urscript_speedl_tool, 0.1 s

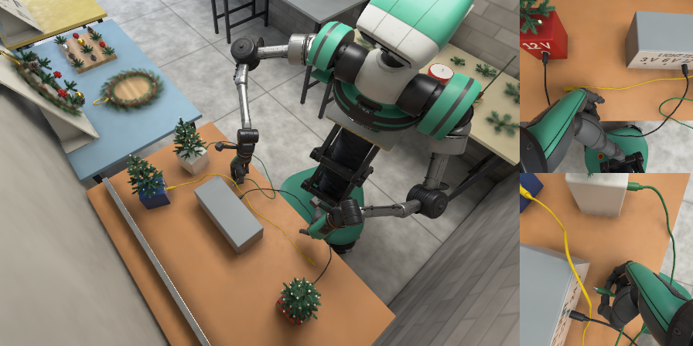R -65 967 535, 9 69 -72, -39 69 61, 1, tips 19 35 106, 20 56 108, 7 46 63, -10 44 55, -22 42 50. L 190 917 376, -12 72 68, 43 -58 69, 70, tips 15 12 123, 15 -103 124, 7 -43 74, -10 -40 66, -21 -39 59. Base. Camera 1776, 2 85 52, 100 -2 0

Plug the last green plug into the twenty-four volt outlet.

speedl(in_tool([0.036, -0.009, 0.016, 0.00, 0.00, 0.00]), a=5) # right
rq_move(255) # right
set_thumb([-0.010, -0.040, 0.031]) # right
set_index([-0.008, 0.047, 0.038]) # right
set_middle([0.000, 0.000, -0.011]) # right
set_ring([0.000, 0.000, 0.000]) # right
set_little([0.000, 0.000, 0.000]) # right
speedl(in_tool([0.025, -0.007, 0.001, -0.08, -0.05, 0.01]), a=5) # left
rq_move(67) # left
set_thumb([0.000, 0.000, 0.000]) # left
set_index([0.000, 0.000, 0.000]) # left
set_middle([0.000, 0.000, 0.000]) # left
set_ring([0.000, 0.000, 0.000]) # left
set_little([0.000, 0.000, 0.000]) # left
set_base([0.000, 0.000, 0.00])
